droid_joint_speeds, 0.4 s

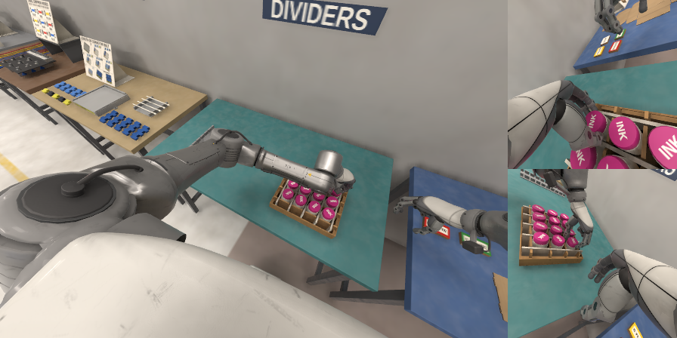R joints 78 88 -125 112 -20 0 102, 516 -363 172, 0 0 -100, 77 63 0, 55, tips 13 15 134, 26 86 136, 7 87 135, -11 43 71. L joints 59 17 -82 88 34 -49 45, 595 -150 90, -1 -1 -100, -63 78 0, 38, tips 14 -23 134, 26 -77 135, 7 -78 135, -11 -47 60. Torso joints 905. Base. Camera 124 27 734, 54 24 -80, 41 -91 0

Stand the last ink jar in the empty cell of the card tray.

[0.00, 0.00, 0.00, 0.00, 0.00, 0.00, 0.00, 0.47, 0.000, 0.000, 0.000, 0.000, 0.000, 0.000, 0.000, 0.000, 0.000, 0.000, 0.000, 0.000, 0.00, -0.01, 0.00, -0.02, 0.00, 0.01, -0.01, 0.63, -0.003, 0.055, 0.012, 0.004, -0.028, 0.005, 0.001, -0.029, 0.008, 0.000, 0.000, 0.000, 0.000, 0.000, 0.000, 0.000]
